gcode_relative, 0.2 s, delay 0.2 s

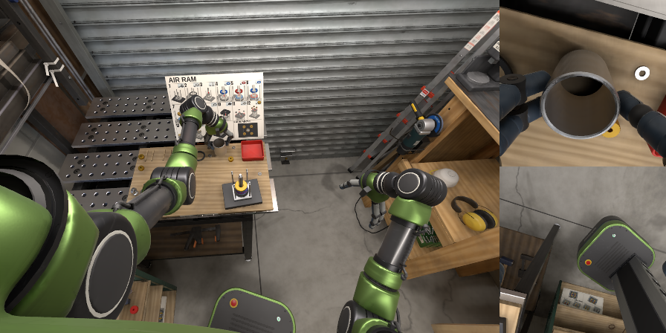R 500 -224 181, 0 0 -100, -71 -70 0, 126, tips 0 -75 146, 12 74 147, -12 74 147. L 687 340 66, 0 0 -100, 49 -87 0, 49, tips 0 32 145, 12 -33 147, -12 -33 146. Base. Camera 103 21 859, 53 16 -83, 29 -96 0

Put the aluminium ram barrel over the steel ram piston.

T2 G91 G1 X-4.8 Y-4.5 Z25.7 A0.0 B0.0 C0.0 S34.0
